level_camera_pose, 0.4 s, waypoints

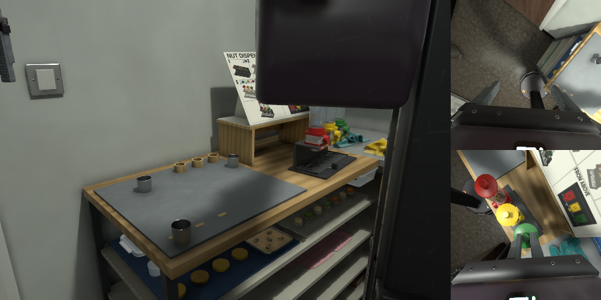R 421 104 1177, -24 97 -8, -29 0 96, 16. L -365 24 437, 0 100 0, 34 0 94, 110. Base. Camera 411, 0 30 96, 100 1 0
R605526544476597492471500596016 L409506359500600500534500594110 B500500500

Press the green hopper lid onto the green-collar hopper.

R611530547476597492469500595009
